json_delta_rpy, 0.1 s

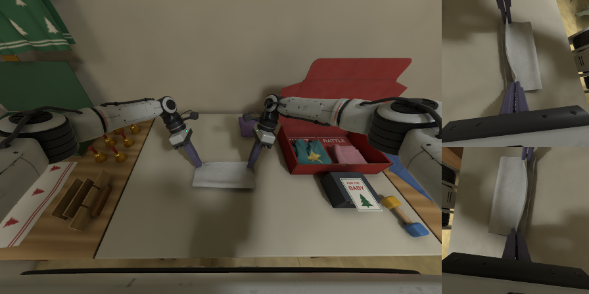R 492 -125 29, -36 24 -90, 93 -1 -37, 3. L 496 94 30, -34 -38 -86, -93 0 37, 3. Base. Head 0 50. Camera 147 0 554, 64 0 -77, 0 -100 0

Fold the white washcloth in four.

{"right": {"rotation": {"roll": 0.0, "pitch": -0.1, "yaw": 0.5}, "grip": 0.14}, "left": {"grip": 0.14}}
